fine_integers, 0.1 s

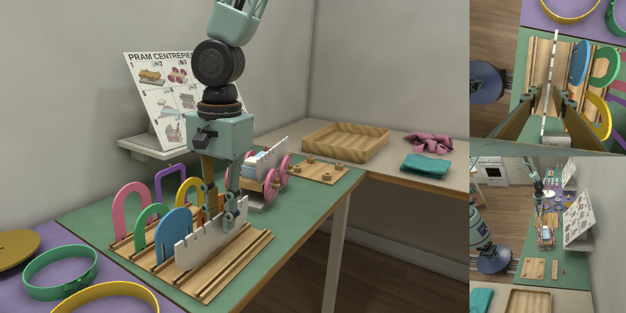R 704 252 88, 0 1 -100, 100 4 0, 32. Base. Camera 302 731 462, 57 -75 -34, -80 -61 0
70431,25191,8782,-21692,-22672,-55,3199,0,0,0

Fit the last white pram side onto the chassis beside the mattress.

70429,25187,8782,-21693,-22674,-60,0,-2,2,0
